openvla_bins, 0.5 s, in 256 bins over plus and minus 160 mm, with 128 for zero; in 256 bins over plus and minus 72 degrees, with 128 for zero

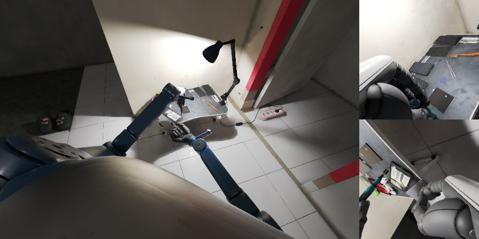R -44 9 977, -62 -77 16, -25 39 89, 0, tips 46 111 135, 41 156 173, 7 57 91, -14 54 83, -31 53 78. L 11 -105 1044, 7 57 82, -15 82 -55, 1, tips 21 -57 176, 34 -79 178, 8 -81 178, -14 -61 79, -32 -60 72. Camera 1115, 0 -65 -76

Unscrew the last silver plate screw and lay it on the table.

128 128 128 128 128 128 0 128 128 128 128 128 128 128 128 128 128 128 128 128 128 128 128 130 128 128 128 128 0 128 128 128 128 128 128 128 128 128 128 128 128 128 128 128
